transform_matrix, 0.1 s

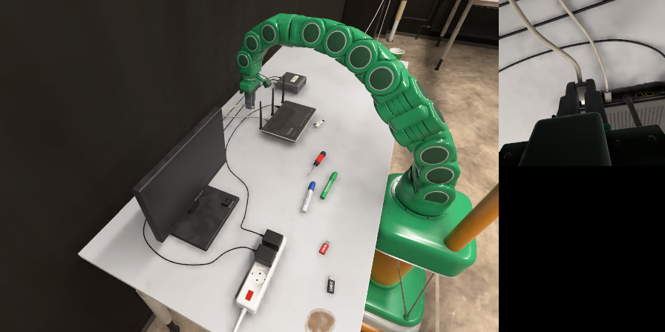R 776 -122 99, 0 1 -100, -6 -100 -1, 12. Camera 328 800 764, 31 -63 -71, -90 -44 0
matrix: 0.998 -0.056 -0.002 0.776 -0.056 -0.998 0.007 -0.122 -0.003 -0.007 -1.000 0.099; gripper: 0.012

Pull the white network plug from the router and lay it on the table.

matrix: 0.998 -0.056 -0.002 0.776 -0.056 -0.998 0.008 -0.122 -0.002 -0.007 -1.000 0.099; gripper: 0.000
